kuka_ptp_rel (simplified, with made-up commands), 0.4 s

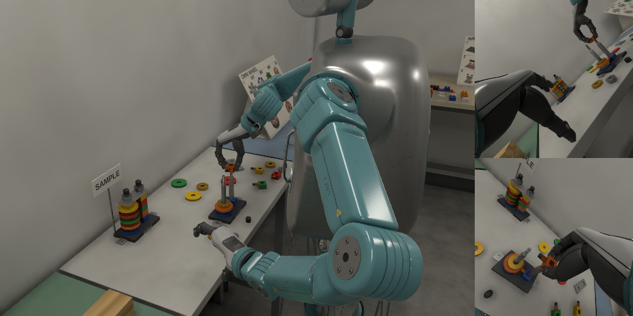R joints 63 27 -87 136 23 -112 99, 349 -72 148, 0 0 -100, 100 -9 0, 21, tips 15 27 125, 21 64 126, 4 64 126. L joints -53 60 -6 125 53 24 -22, 274 250 82, 55 -33 -77, -66 40 -64, 96, tips 15 12 123, 21 -106 124, 4 -106 125. Torso joints 352. Base. Camera -36 970 710, 30 -85 -44, -94 -33 0

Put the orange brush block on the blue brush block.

R: PTP_REL {A1 -0.36, A2 0.37, A3 -1.90, A4 -1.09, A5 -1.42, A6 1.84, A7 0.63}
R: GRIP(6.5)
L: PTP_REL {A1 0.28, A2 -0.03, A3 -0.30, A4 -0.21, A5 -0.10, A6 0.04, A7 0.08}
SET_torso({t1 0.9})
